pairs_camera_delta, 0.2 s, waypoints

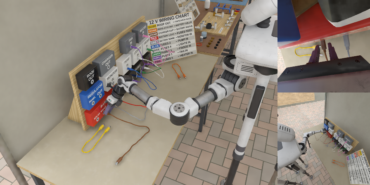R -182 111 1474, -46 77 45, 45 -24 86, 28. Base. Camera 1051, -4 -79 -61

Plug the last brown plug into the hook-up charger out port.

position x=+20 y=-14 z=-27 rotation rx=+1.0 ry=-1.1 rz=-1.1
